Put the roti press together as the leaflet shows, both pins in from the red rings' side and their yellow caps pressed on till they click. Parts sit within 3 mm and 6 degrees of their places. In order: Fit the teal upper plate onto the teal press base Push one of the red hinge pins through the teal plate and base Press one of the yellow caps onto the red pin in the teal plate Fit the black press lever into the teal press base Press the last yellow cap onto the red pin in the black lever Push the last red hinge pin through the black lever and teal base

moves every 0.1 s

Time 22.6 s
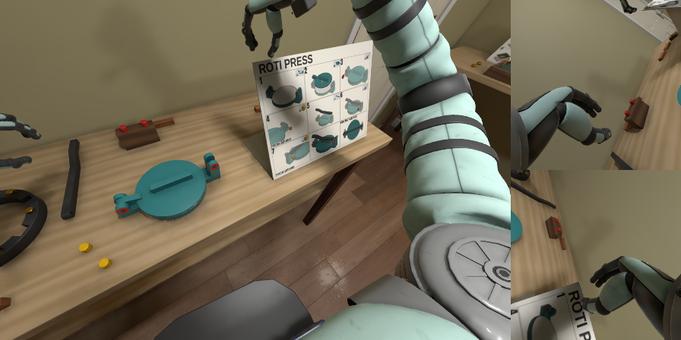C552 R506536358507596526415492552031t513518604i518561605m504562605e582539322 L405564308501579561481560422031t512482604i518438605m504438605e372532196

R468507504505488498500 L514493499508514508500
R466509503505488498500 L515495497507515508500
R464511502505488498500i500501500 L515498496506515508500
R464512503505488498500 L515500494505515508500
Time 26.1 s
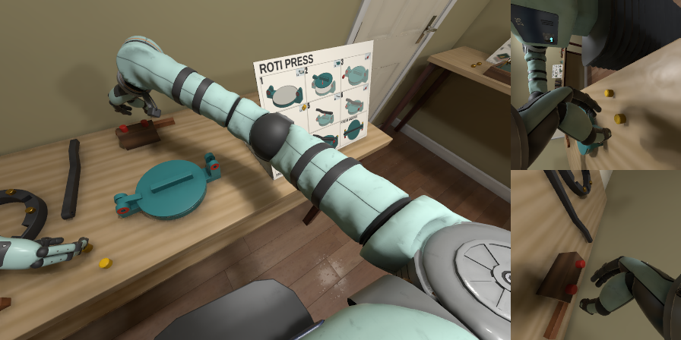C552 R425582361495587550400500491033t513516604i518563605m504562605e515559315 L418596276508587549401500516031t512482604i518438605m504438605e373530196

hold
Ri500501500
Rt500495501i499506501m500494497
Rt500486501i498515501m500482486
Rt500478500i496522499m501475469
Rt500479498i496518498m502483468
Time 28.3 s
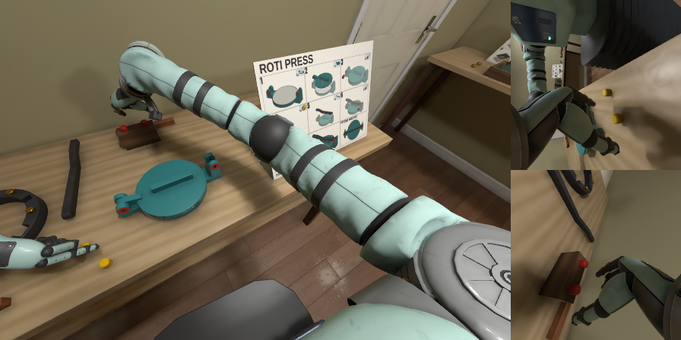C552 R425585362495587550400500491046t513499605i513579605m505536563e515560315 L419598276508587549401500516046t512500604i513419606m505464563e373531197

R502520501t500512500i500487500 L503515501t500487500i500510500
R501517499t500512500i500487500 L502515501t500487500
R502508498t500503500i500498500 L502513499t500488500i500506499
R502500499t501512499i501490499m500500498 L501510498t500494500i500509499
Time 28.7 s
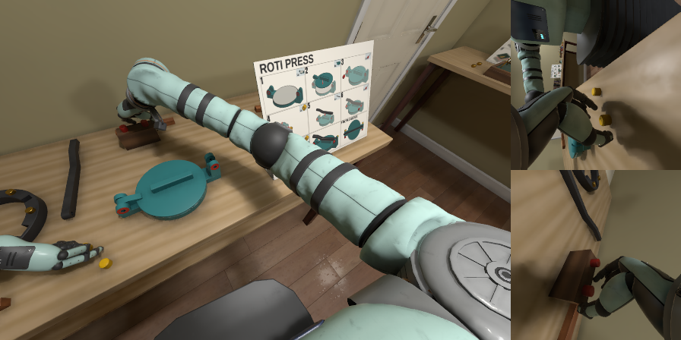C552 R425591362495587550400500491029t513510605i513567605m505536563e515564315 L419605277509587549401500516026t512486605i513430606m505464563e372534199

Rt500501500i500497500m500500499 Li500510500
Rt500503500i500496500 Lt500498500i500505500
Rt500505500i500495500 Lt500501500i500501500
Rt501518496i502483496m500500498 L502499500t501494499i501506499m500500499
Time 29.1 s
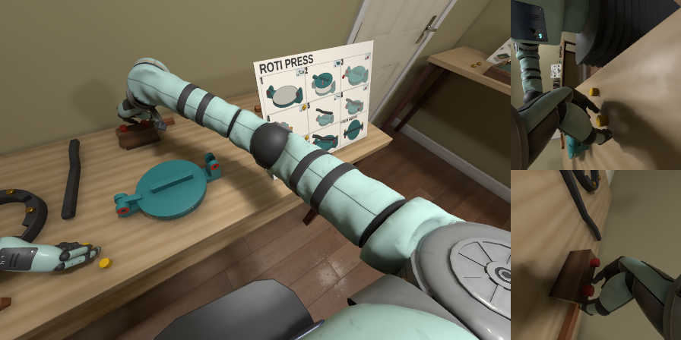C552 R425591362495587550400500491019t513517604i513560605m505536562e515564315 L419606277508587549401500516022t512484605i513436605m505464563e372534199

Rt500503500i500498500m500500501 Lt500499500i500502500m500500499
Rt500496501i499506501 Lt501493499i501507499
Rt499491502i498511502 L501498499t500501500i499499500m500500501
Rt500495501i499505501 Lm500500501
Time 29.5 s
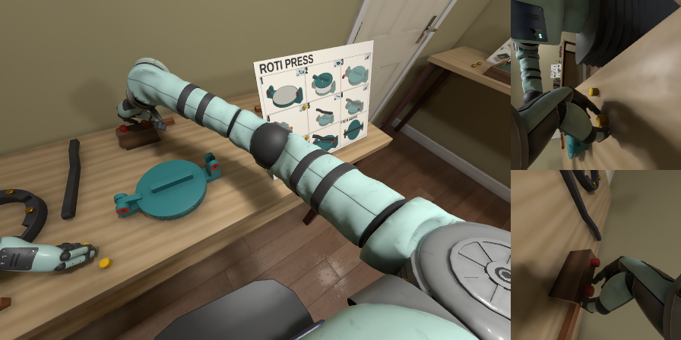C552 R425591362495587550400500491020t513517605i513562605m505536563e515564315 L419606277508587549401500516016t513480604i513440605m505464562e372535200

hold
Rt500503500i500499500
R502499499t500510500i500493500 Lt500495500i500506500
R502500498t500513500i501488500 Lt500489500i501511500
Rt500505499i500496499 Lt500489500i501511500
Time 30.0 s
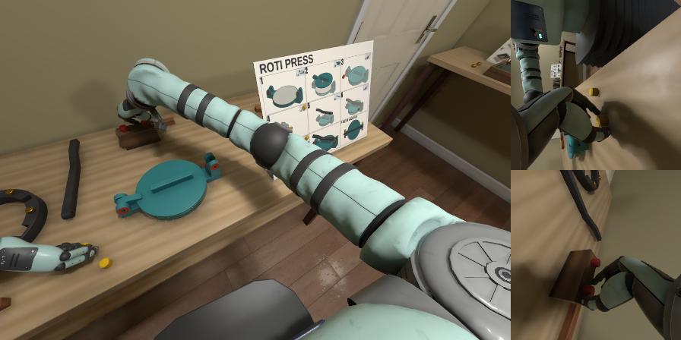C552 R425592362495587550400500491010t513524605i513557606m505536563e515564315 L419606277508587549401500516012t513478604i513444605m505464563e372535199

Rt501510497i501490497m500500498 Lt500497499i500503499m500500499
Rt501515495i502485495m500500497 Lt501493498i501507498m500500498
Rt501517495i502483495 Lt502487495i502513495m500500497
Rm500500497 Lt501486495i502514495
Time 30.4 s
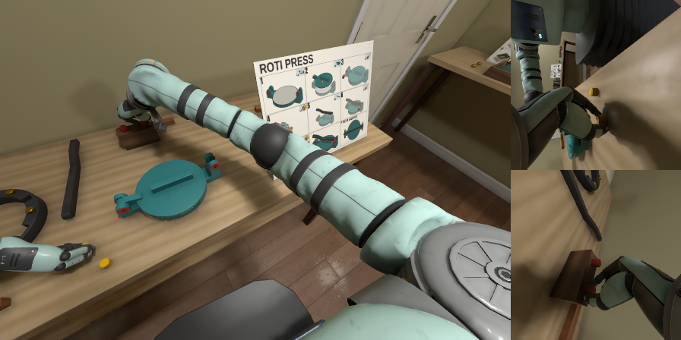C552 R425592362495587550400500491004t513527604i513552605m505536560e515564315 L419606277508587549401500516005t513473604i513448605m505464561e372535199

Rm500500497 Lt501486495m500500497
Rt502516494 Lt501487496
Rm500500497 Lm500500497
hold
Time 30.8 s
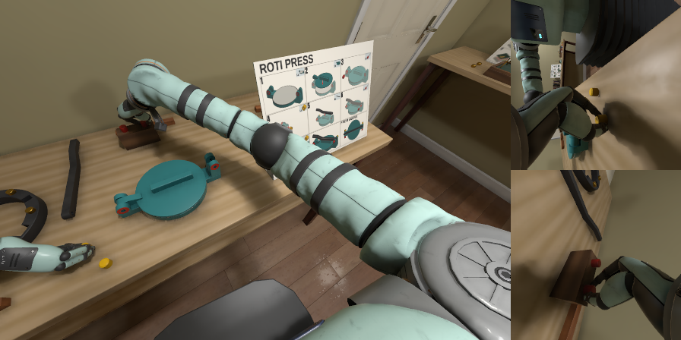C552 R425592362495587550400500491004t513528604i513553605m505536557e515564315 L419606277508587549401500516004t512473604i513449604m505463558e372535199

R502491500 L501495499
R502481500m500500498 L502489499m500500497
R502471499 L502481500
R502464498 L501474500
